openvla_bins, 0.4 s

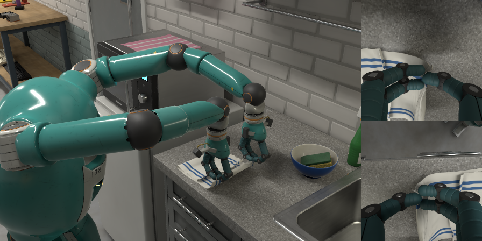R 114 179 1285, 5 90 42, -58 -32 75, 0, tips 0 -9 129, 12 3 130, -12 4 130. L 240 133 1362, 8 91 41, 58 29 -76, 0, tips 0 9 129, 12 -4 129, -12 -3 129. Camera 805, -2 -89 -46

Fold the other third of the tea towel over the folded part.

98 97 155 106 136 114 1 128 128 128 128 128 128 128 128 128 97 97 156 105 135 113 0 128 128 128 128 128 128 128 128 128
